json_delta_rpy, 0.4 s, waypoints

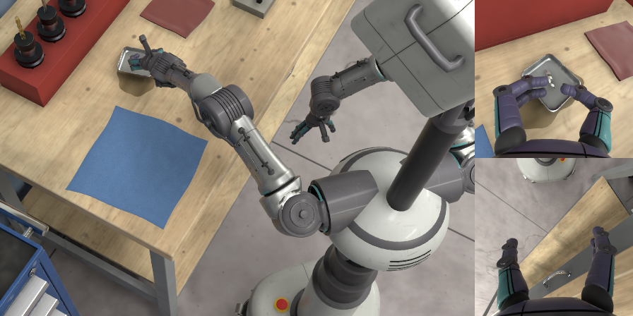R 274 30 905, 0 0 -100, 0 100 0, 83, tips 0 -50 96, 8 49 97, -8 49 97. L 552 373 962, 75 21 -63, 27 -96 0, 13, tips 0 13 84, 8 -11 84, -8 -12 85. Camera -440 510 2334, 43 -18 -88, -29 -96 5

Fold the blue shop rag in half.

{"right": {"position": {"x": 0.0, "y": 0.1, "z": 0.0}}, "left": {"position": {"x": 0.2, "y": 0.2, "z": -0.2}, "grip": 0.73, "thumb": {"thumb_x": 0.0, "thumb_y": 26.8, "thumb_z": 13.3}, "index": {"index_x": 0.0, "index_y": -29.1, "index_z": 13.4}, "middle": {"middle_x": 0.0, "middle_y": -27.8, "middle_z": 13.4}}}
